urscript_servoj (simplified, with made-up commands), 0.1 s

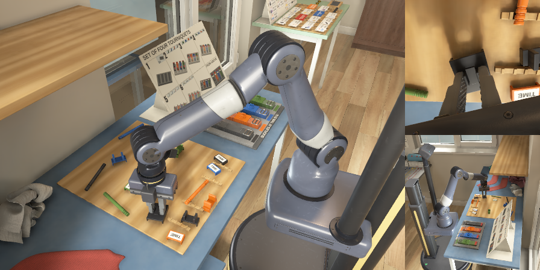R joints -42 39 74 0 67 -58, 435 340 37, 0 0 -100, -99 -17 0, 19. Torso joints 325. Base. Camera 138 769 698, 28 -73 -63, -93 -37 0
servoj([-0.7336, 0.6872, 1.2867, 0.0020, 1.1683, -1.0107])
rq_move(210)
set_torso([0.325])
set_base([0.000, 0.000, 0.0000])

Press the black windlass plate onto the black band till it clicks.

servoj([-0.7108, 0.6221, 1.3310, -0.0015, 1.1821, -0.9798])
rq_move(254)
set_base([0.000, 0.000, -0.0003])
